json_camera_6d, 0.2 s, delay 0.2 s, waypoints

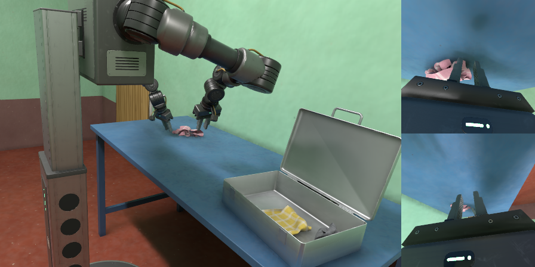R 6 -30 1342, -23 69 69, -88 16 -45, 25. L -188 -29 1784, 25 79 56, -68 -27 68, 25. Base. Camera 541, 8 -95 -29
{"right": {"position": [0.006, -0.030, 1.342], "rotation": [0.420, 0.710, -0.565, -0.879, 0.162, -0.449], "gripper": 0.025}, "left": {"position": [-0.188, -0.029, 1.784], "rotation": [-0.686, 0.554, -0.471, -0.682, -0.268, 0.680], "gripper": 0.025}, "base": [0.000, 0.000, 0.000]}

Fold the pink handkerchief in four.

{"right": {"position": [0.007, -0.030, 1.341], "rotation": [0.420, 0.710, -0.565, -0.879, 0.162, -0.449], "gripper": 0.025}, "left": {"position": [-0.185, -0.024, 1.789], "rotation": [-0.687, 0.554, -0.471, -0.682, -0.268, 0.680], "gripper": 0.025}, "base": [0.000, 0.000, 0.000]}
